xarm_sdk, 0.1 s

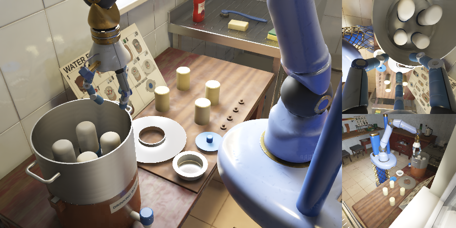R 392 300 352, 0 0 -100, 99 -14 0, 52, tips 0 -34 147, 30 17 147, -29 17 147. Base. Camera -148 673 805, 54 -57 -62, -73 -68 -1
arm.set_servo_cartesian([392.3, 299.9, 352.1, -179.9, -0.1, 82.1])
arm.set_gripper_position(313)
arm.move_thumb(0.0, -34.0, 146.7)
arm.move_index(30.1, 16.8, 147.2)
arm.move_middle(-29.2, 17.4, 146.7)
base.move(0.0, 0.0, 0.0)

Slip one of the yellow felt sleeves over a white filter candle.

arm.set_servo_cartesian([395.8, 252.9, 349.6, -179.8, 0.4, 81.1])
arm.set_gripper_position(316)
arm.move_thumb(0.0, -33.6, 146.7)
arm.move_index(30.1, 16.9, 147.1)
arm.move_middle(-30.1, 17.5, 146.7)
base.move(0.0, 0.1, 0.0)
